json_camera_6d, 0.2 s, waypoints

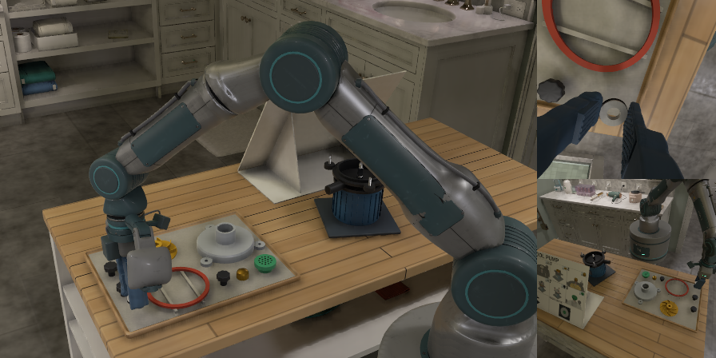R -236 218 1145, 5 93 37, 50 30 -81, 28. Camera 805, 2 -88 -48
{"arm": {"position": [-0.236, 0.218, 1.145], "rotation": [0.867, -0.221, 0.446, 0.496, 0.303, -0.814], "gripper": 0.028}}

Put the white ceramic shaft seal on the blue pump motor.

{"arm": {"position": [-0.236, 0.216, 1.143], "rotation": [0.867, -0.223, 0.445, 0.496, 0.302, -0.814], "gripper": 0.023}}
